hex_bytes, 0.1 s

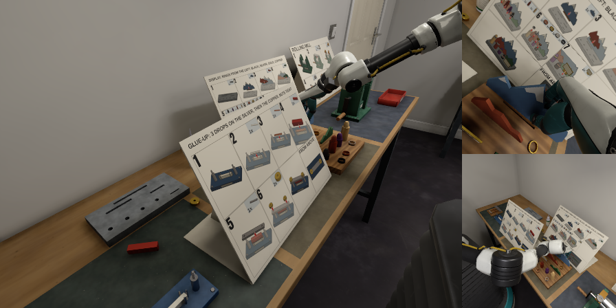R 242 384 838, 0 100 -1, -86 0 51, 1, tips 16 36 124, 22 53 126, 4 51 124, -12 48 122, -27 49 110. Base. Camera 1345, -2 52 85, 100 4 0

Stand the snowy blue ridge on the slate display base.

89083771A7FA866849FFF800800800800800800800800800800800800800800800800800800
